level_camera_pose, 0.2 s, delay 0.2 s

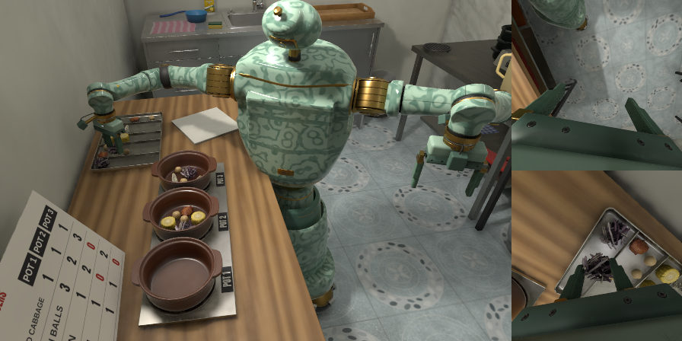R -526 718 1106, 0 100 0, -85 0 53, 45. L 435 541 658, 0 100 0, 96 0 -27, 110. Base. Camera 794, -1 60 80, 100 1 0
R368679527500600500415500553045 L609635414500600500596500473110 B500500500

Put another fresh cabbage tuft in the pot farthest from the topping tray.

R376668511500600499418501557043 L609635414500600500596500472110
